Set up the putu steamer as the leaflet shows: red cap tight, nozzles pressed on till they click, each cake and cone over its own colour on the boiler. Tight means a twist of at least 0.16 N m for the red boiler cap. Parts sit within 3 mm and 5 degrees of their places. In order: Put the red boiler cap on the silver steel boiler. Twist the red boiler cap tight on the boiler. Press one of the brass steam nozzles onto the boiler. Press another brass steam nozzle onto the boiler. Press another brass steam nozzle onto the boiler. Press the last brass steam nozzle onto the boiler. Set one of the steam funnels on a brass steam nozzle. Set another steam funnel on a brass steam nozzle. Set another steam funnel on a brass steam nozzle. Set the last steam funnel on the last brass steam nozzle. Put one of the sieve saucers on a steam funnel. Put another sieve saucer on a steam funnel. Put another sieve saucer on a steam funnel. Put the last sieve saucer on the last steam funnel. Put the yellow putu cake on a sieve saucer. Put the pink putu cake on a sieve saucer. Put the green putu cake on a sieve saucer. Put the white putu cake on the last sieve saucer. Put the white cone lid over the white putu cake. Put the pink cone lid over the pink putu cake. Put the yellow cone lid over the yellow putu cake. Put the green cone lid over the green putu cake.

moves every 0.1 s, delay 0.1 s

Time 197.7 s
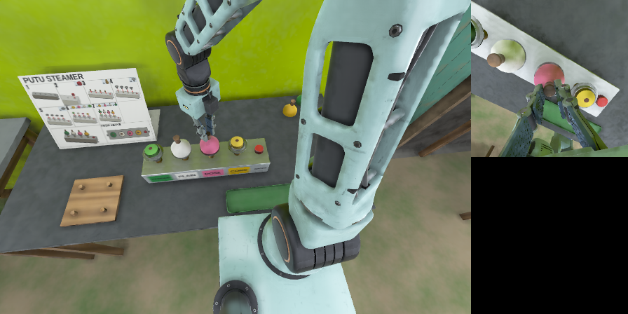C559 R477625348500600500562501579020e522500296 E496560

hold
hold
hold
R500500500500500500514
R500500500500500500512
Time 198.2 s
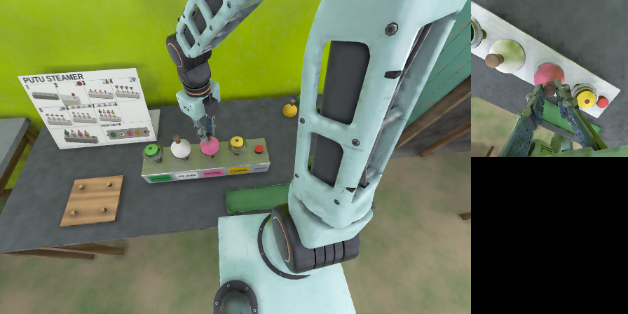C559 R477626348500600500562500579022e522500296 E496560

hold
hold
R500494500
R500484501
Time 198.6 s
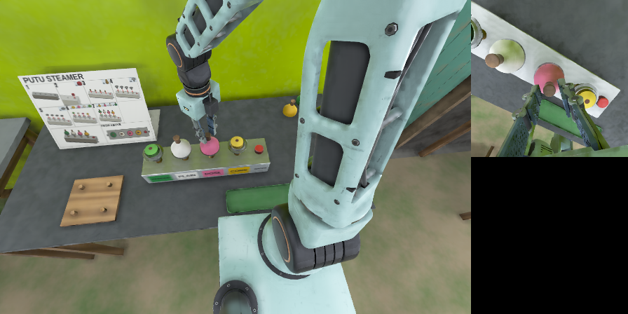C559 R477626348500600500562501579032e522500296 E496560

R507476507
R520474517499500499500
R533479528498500499504
R544489536498500499500
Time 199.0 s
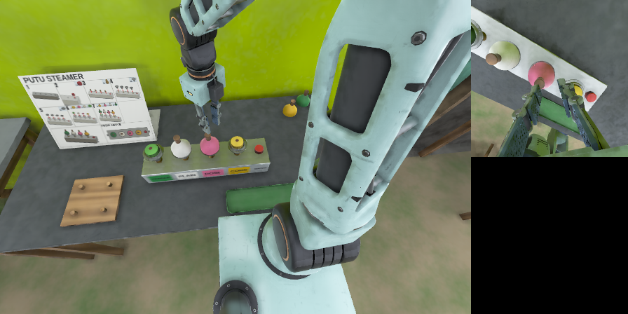C559 R482616353500600499562501579033e524499292 E496560

R549497540499500498506
R551499543499500498500
R551500543499500498500
R553501542499500498500
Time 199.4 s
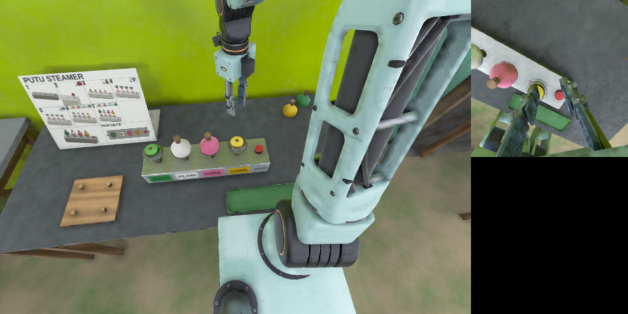C559 R506614373502600496562502579040e530502302 E496560

R552501541499500498500
R551501541499500497500
R550500542
R550499542500500498500
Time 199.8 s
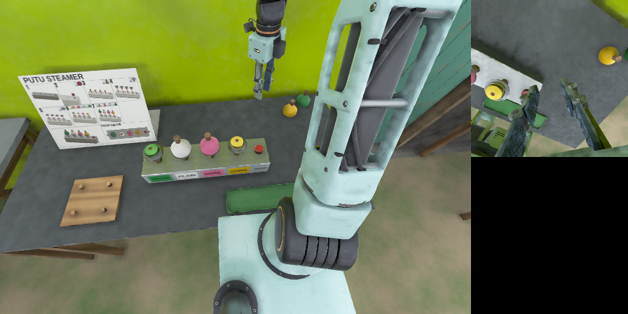C559 R528614391505600494562502579040e536509315 E496560

R551501543500500497500
R550504544499500497500
R547512542
R545522540500500498500
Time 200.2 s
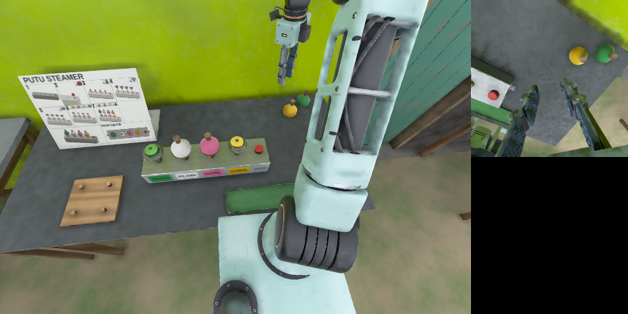C559 R549616409507599492562502579040e543522330 E496560

R540534535500500498500
R532545529500500498500
R525554521500500498500
R517558514500500498500
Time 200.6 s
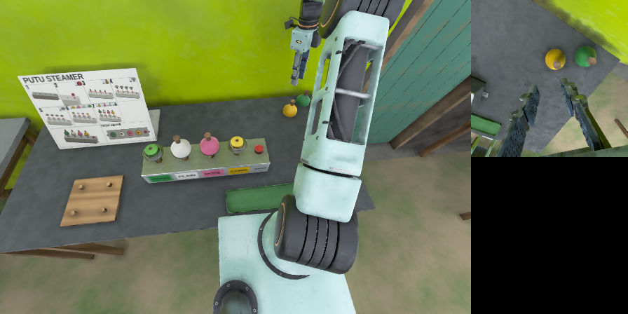C559 R564634422510599490562502578040e548542344 E496560

R509553509
R502540504
R499524501501500499500
R499510500
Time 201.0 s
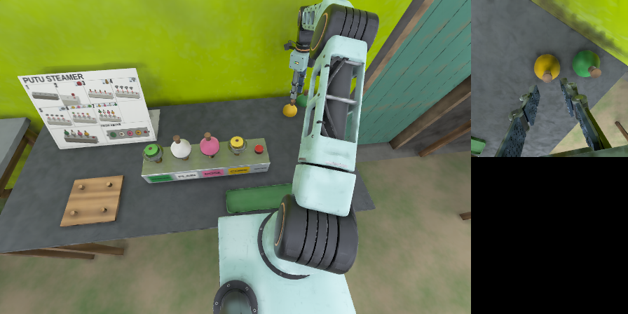C559 R567651424511599489562502578040e549552349 E496560

hold
hold
hold
hold
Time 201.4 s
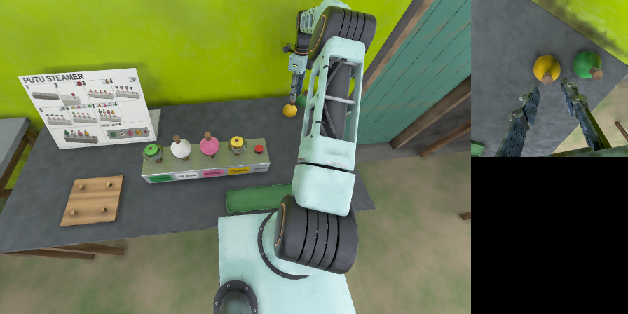C559 R567652424511599490562501578040e549552349 E496560

R499507500
R498515500
R498521499
R498522499
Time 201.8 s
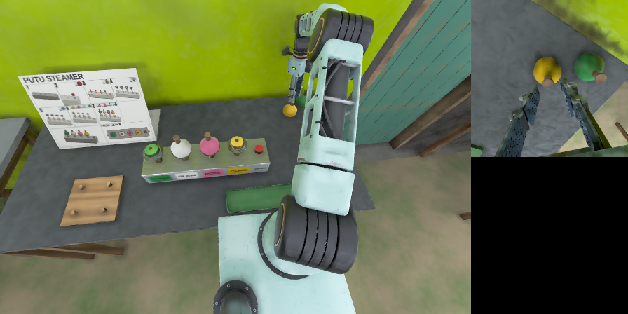C559 R566657424511599490562501578040e549554350 E496560

R499517499
R500510500500499500477
R500505500
hold
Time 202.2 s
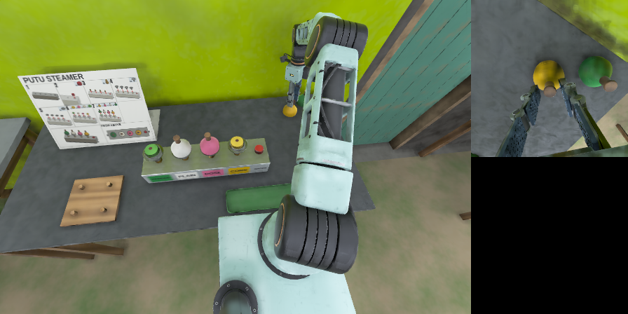C559 R566663424511599490561501579026e549557351 E496560

hold
R500497500
R500488500
R499475499
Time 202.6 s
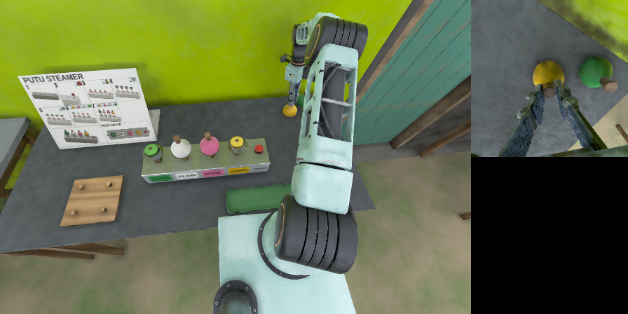C559 R566661424511599490561501579020e549556351 E496560

R498457497
R496443494
R491438488e498461480
R485440482
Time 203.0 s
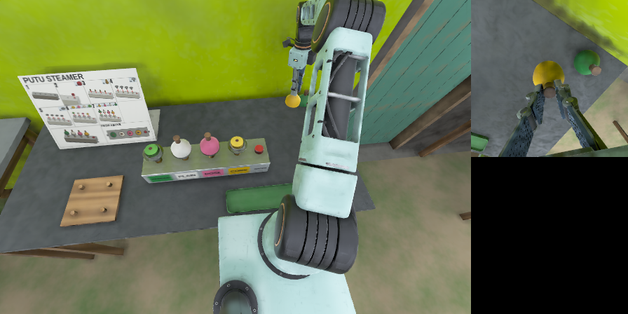C559 R564639421511599491561500579020e548541344 E496560

R478448474
R469456467499501500500
R461467459
R457478455
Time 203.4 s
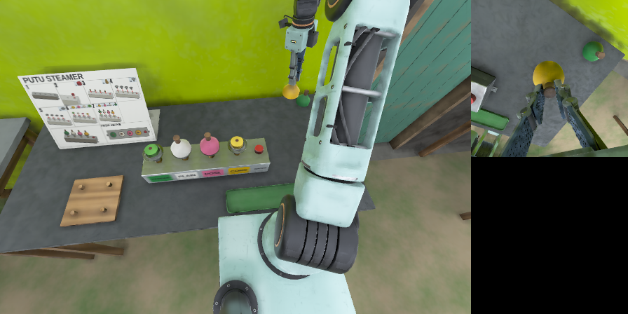C559 R551619407512599491562500579020e543522330 E496560

R456490453
R455496452
R454499451
R454500450
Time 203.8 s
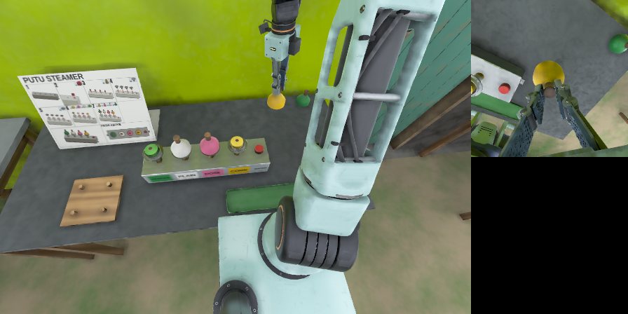C559 R532616387512599491562500579020e535508314 E496560

R455501451
R455502452
R454502450
R456502450
